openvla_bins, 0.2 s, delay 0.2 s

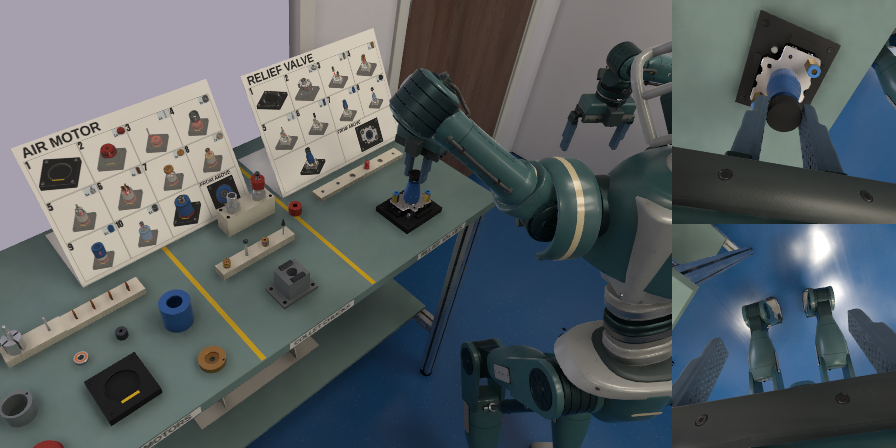R 583 -184 1290, -5 71 70, 99 -4 12, 110. L 183 -115 1282, -5 72 69, 77 47 -43, 29. Base. Camera 920, 5 -71 -70

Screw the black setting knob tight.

128 128 128 128 128 128 255 128 128 128 124 184 183 56 128 128 128
